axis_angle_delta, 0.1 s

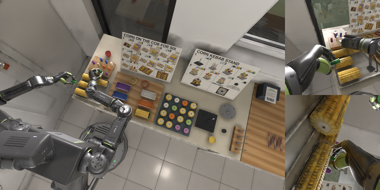R 585 102 53, 84 -29 -46, 33 95 0, 12, tips 16 33 124, 24 61 125, 7 60 126, -10 41 64, -21 39 58. L 431 237 108, 2 -54 -84, -100 -3 0, 12, tips 13 -34 124, 24 -63 125, 6 -59 125, -10 -42 56, -22 -41 51. Base. Camera 238 -374 1159, 25 9 -96, 34 -94 0

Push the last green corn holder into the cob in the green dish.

right position: 0.0 0.0 1.0; gripper: 0.0; thumb: 0.1 1.3 -0.4; index: -0.1 -0.5 -0.1; middle: 0.0 -0.6 -0.3; ring: 0.0 0.0 -0.3; little: 0.1 0.0 -0.1
left position: 0.0 0.0 0.0; rotation: 0.41 0.10 -0.91 0.2; gripper: 0.0; thumb: 0.1 -0.8 -0.2; index: -0.1 0.3 -0.1; middle: 0.0 0.4 -0.2; ring: 0.0 0.0 0.0; little: 0.1 0.0 0.0
base: 0.0 0.0 0.0
